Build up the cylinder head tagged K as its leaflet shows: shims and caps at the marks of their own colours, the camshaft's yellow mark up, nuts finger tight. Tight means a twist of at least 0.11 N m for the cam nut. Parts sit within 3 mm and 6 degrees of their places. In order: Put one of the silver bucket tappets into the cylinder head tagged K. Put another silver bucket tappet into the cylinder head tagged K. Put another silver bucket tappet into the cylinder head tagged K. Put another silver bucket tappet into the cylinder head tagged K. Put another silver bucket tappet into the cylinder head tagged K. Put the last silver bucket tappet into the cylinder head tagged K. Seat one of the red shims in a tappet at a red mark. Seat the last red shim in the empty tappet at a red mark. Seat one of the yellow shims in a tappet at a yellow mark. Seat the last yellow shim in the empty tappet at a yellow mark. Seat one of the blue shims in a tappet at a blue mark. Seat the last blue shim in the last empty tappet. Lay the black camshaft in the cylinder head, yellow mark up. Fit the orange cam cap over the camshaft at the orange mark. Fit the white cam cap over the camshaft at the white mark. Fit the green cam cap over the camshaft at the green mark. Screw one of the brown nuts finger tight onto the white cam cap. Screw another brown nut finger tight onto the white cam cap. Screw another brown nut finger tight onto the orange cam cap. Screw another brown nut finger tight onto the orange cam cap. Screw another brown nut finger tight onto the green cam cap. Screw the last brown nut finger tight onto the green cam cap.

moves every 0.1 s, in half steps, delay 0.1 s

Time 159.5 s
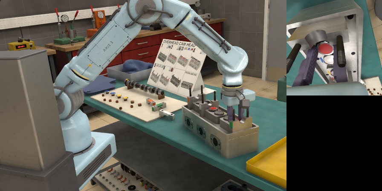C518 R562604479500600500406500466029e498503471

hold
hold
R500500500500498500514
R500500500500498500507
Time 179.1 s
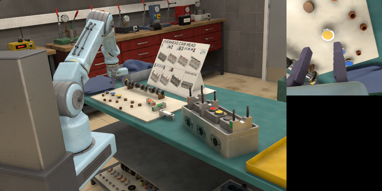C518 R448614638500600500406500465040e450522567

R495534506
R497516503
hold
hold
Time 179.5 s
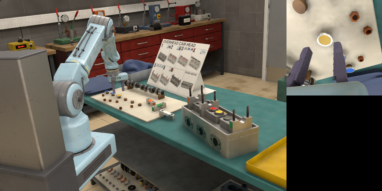C518 R448619639500600500406500465040e449525569

hold
R500504500
R500508500
R500514500
R502518501
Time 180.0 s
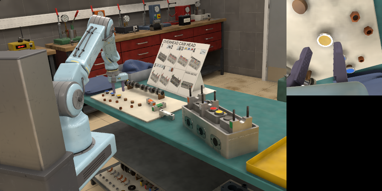C518 R448620639500600500406500466040e449526569

R502520501
R502520501
R502514501
R503510500
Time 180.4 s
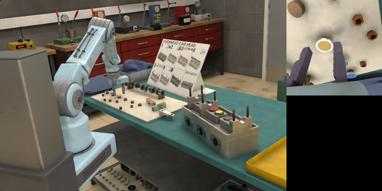C518 R448624639500600500406500465040e450528571

hold
hold
hold
R500500500500500500460
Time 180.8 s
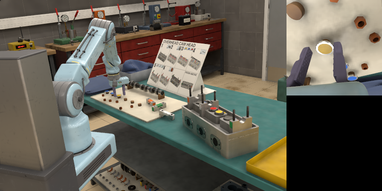C518 R448625639500600500406500465040e450529571

hold
hold
hold
hold
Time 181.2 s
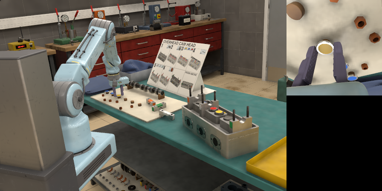C518 R448625639500600500406500465029e450529571

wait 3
R500492500
R500482500
R500470500
R503460497
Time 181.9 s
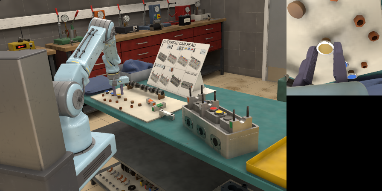C518 R448622639500600500406500466029e450527570

R508452491
R515448481
R527450468e521454465
R539456452e530452457
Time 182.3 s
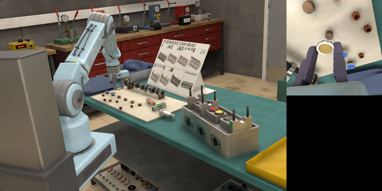C518 R451612636500600500406500466029e452518564

R550464443e532450451
R554468438
R555470434
R555472434
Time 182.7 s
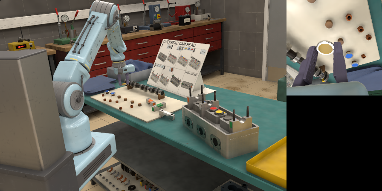C518 R460605625500600500406500466029e457510556

R553472435
R553472435
R553472435
R555472437
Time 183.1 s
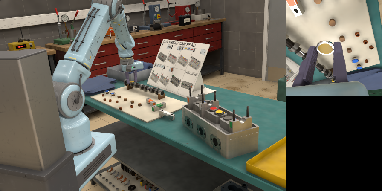C518 R473598609500600500406500466029e463499541

R556472435
R553472435
R552472437
R553470435
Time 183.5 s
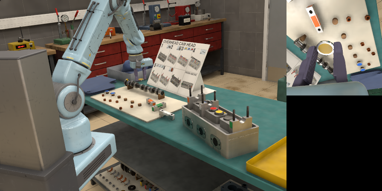C518 R485592595500600500406500465029e467492530

R553474435
R556476432
R555478434
R555480434
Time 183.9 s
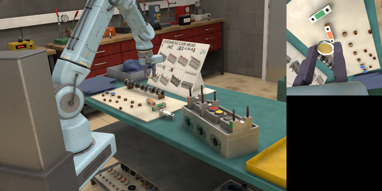C518 R497586580500600500406500465029e469488519

R558482433
R556484435
R556486435
R556490435
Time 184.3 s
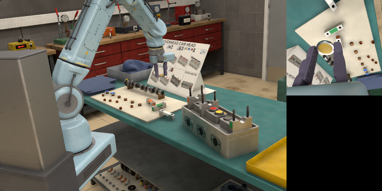C518 R509582566500600500406500465029e471485509

R559492435
R559494432
R559498432e522504461
R559500432
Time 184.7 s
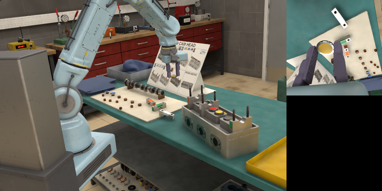C518 R522581551500600500406500465029e474485502

R560500433
R559498435
R559500435
R559506435
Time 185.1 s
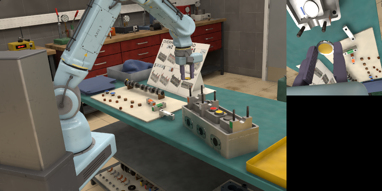C518 R535581537500600500406500465029e479487495

R551524444
R540544458
R524556474
R510560488
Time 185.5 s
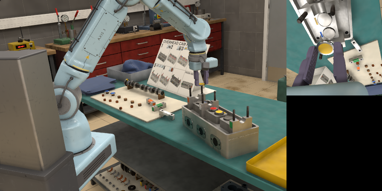C518 R545587526500600500406500465029e487492491

R500552497
R498542499
R500532500
R499524502
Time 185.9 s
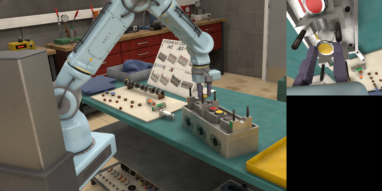C518 R545598525500600500406500465029e491496492

R499512502
R500502500
hold
hold
hold
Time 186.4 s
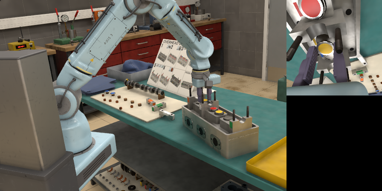C518 R545600525500600500406500466029e492497493

hold
R501502498
R501504498
R501506498
R501506498
R501506498
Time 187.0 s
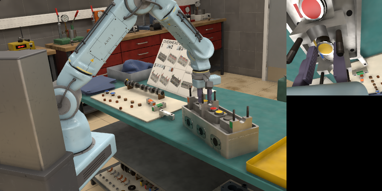C518 R545601525500600500406500465029e492497493

R501506498
R501508498
R501508498
R501506498
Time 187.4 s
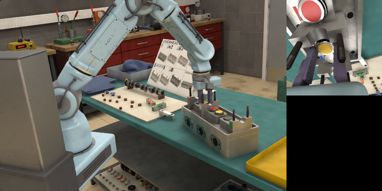C518 R546603524500600500406500466029e493498493

R500504500
R500504500
hold
hold
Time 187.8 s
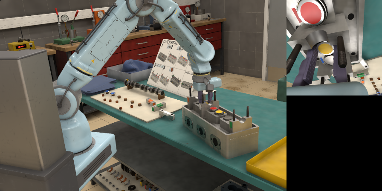C518 R546604524500600500406500465029e494498493

hold
R500500500500500500514
R498500499500500500508
hold
hold
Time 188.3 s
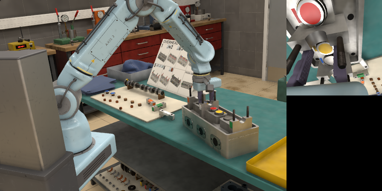C518 R546604524500600500406500465037e494498493

R499498502
hold
R497494500
R498488499
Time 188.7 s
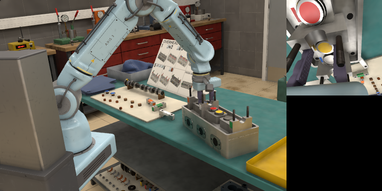C518 R545603524500600500406500465037e493498493

R500488500
hold
R500498500
hold
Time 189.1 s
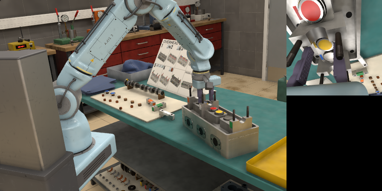C518 R545601524500600500406500465037e492497492

hold
R500488500500500500503
R502472501
R502454501
